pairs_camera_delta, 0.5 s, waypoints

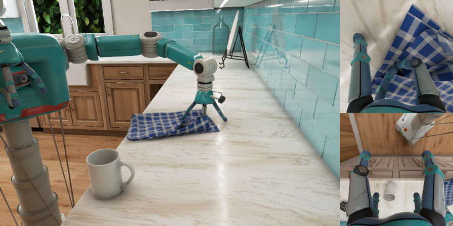R -396 -46 626, 3 93 36, 81 -23 53, 126, tips 0 -73 123, 72 0 123, 0 72 123, -72 0 123. L 139 27 1004, 3 93 36, -13 36 -92, 0, tips 0 9 119, 83 0 119, 0 -4 116, -86 0 117. Camera 401, -3 -93 -36

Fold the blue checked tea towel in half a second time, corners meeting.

R: position x=+0 y=+0 z=+0 | L: position x=-1 y=-8 z=-2 thumb thumb_x=+0 thumb_y=-18 thumb_z=-9 index index_x=+2 index_y=+0 index_z=-1 middle middle_x=+0 middle_y=+20 middle_z=-12 ring ring_x=+5 ring_y=+0 ring_z=+4
